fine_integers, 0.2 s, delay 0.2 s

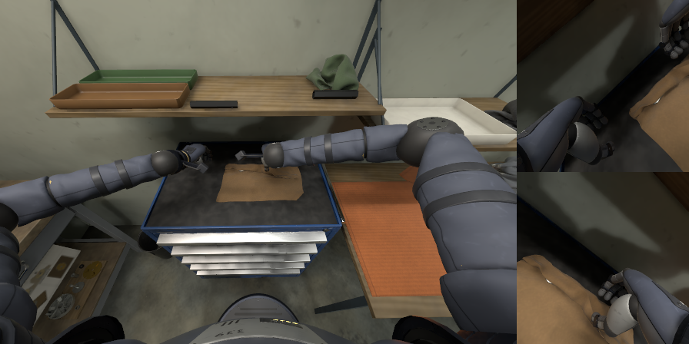R 615 -32 1022, 16 0 -99, 99 1 16, 31, tips 15 25 124, 21 70 125, 4 70 125, -12 68 122, -28 70 109. L 613 210 1028, 29 -8 -95, -92 23 -30, 33, tips 15 -23 125, 21 -71 125, 4 -71 126, -13 -72 122, -27 -74 109. Base. Head 0 49. Camera 129 1 1527, 66 0 -75, 0 -100 0
61492,-3194,102176,21315,21448,1766,3066,1536,2476,12393,2087,7043,12474,409,7041,12508,-1219,6788,12156,-2773,6984,10909,61273,21010,102821,-18054,23128,-3621,3255,1470,-2313,12457,2102,-7070,12534,401,-7066,12550,-1275,-7176,12177,-2732,-7360,10890,0,0,0,10,8489

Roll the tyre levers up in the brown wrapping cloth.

57003,-7383,102067,21426,22072,1089,3361,1529,2213,12411,2089,7051,12497,409,7141,12508,-1220,7165,12156,-2767,7360,10908,59032,19089,102671,-18802,23104,-2824,3285,1484,-2286,12459,2098,-7125,12529,404,-7074,12547,-1271,-7183,12173,-2703,-7383,10881,0,1,-4,10,8477
